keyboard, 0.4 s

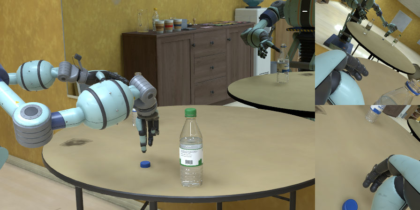R -50 478 1536, 0 100 0, 14 0 99, 50, tips 15 14 124, 24 79 126, 6 80 126, -10 40 66. L -164 388 2065, 83 39 -39, -42 1 -91, 88, tips 15 5 124, 21 -98 125, 4 -98 125, -13 -99 121. Camera 1294, -1 22 97, 100 3 0

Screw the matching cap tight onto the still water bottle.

R> a3 f16 w2 x1 L> d20 f9 s11 x5 thumb 0 -3 0 index 0 3 0 middle 0 1 0 ring 0 1 0
